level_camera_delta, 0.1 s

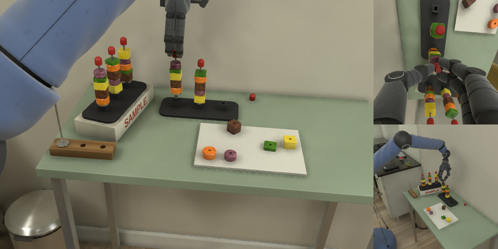R -26 473 1108, -4 99 -10, -11 -10 -99, 4, tips 0 -14 174, 15 14 177, -15 13 176. Base. Camera 674, 1 56 83, 100 -1 0

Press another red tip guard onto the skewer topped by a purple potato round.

R500500500500500500496t500511495i500490496m500493497 B500500500
